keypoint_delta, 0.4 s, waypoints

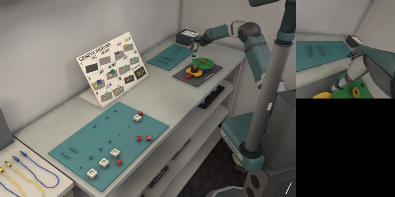R 281 858 1632, -30 95 7, 3 -7 100, 71, tips 15 -12 123, 15 105 124, 6 44 74. Base. Camera 960, 0 60 80, 100 1 0

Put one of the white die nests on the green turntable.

R499499501501501503500502494t500500500i501500500m501499501 B590505565
